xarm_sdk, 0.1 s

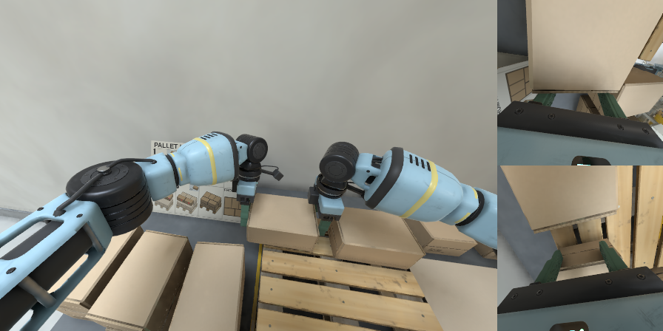R 529 -188 180, 0 -2 -100, -99 12 0, 70. L 547 25 168, -33 5 -94, -94 10 33, 71. Base. Camera 205 4 616, 80 3 -60, 4 -100 0
right.set_servo_cartesian([529.2, -187.7, 179.6, -179.8, -1.3, -96.8])
right.set_gripper_position(541)
left.set_servo_cartesian([547.3, 24.7, 167.9, 160.7, 0.6, -96.2])
left.set_gripper_position(546)
base.move(0.0, 0.0, 0.0)

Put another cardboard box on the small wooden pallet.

right.set_servo_cartesian([526.2, -194.7, 181.1, -179.6, -0.4, -95.4])
left.set_servo_cartesian([541.8, -2.6, 168.9, 160.7, 0.3, -96.3])
left.set_gripper_position(541)
